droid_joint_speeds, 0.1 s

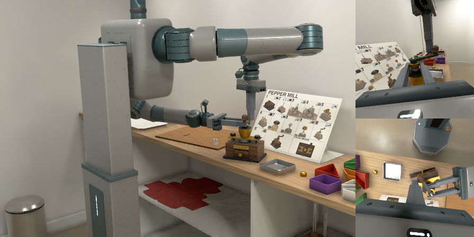R joints 93 44 -106 127 83 -78 -96, 475 -193 205, 0 0 -100, 2 100 0, 0. L joints 29 28 -72 106 102 3 114, 516 -128 163, 41 -91 0, -91 -41 0, 35. Torso joints 880. Base. Camera -842 -1400 607, 59 78 -22, 79 -61 -3

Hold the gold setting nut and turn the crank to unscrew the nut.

[-0.04, -0.20, 0.03, 0.24, -0.08, -0.04, 0.45, 1.00, -0.01, 0.00, 0.01, 0.00, -0.01, -0.01, 0.00, 0.84, 0.000, 0.000, 0.000, 0.00]
